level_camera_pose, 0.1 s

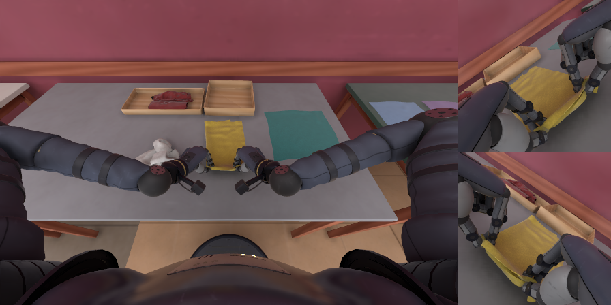R 30 480 287, -28 93 22, -32 -31 89, 0, tips 15 36 125, 24 49 125, 6 49 124, -10 43 56, -22 41 51. L -73 481 286, 28 93 22, -33 31 -89, 1, tips 16 -34 125, 25 -50 126, 7 -49 126, -10 -43 56, -22 -42 50. Base. Head 0 54. Camera 522, 0 81 58, 100 0 0
R508620322472593522468469589000t500500500i500500500m500500500r500500500l500500500 L482620322528593522467531411001t500500500i500500500m500500500r500500500l500500500 B500500500 E500500

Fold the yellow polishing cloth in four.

R507622319472594521467471590000t501514495i499495498m500497498l501499501 L482622318528594521467530410000t501485495i497507498m499506497
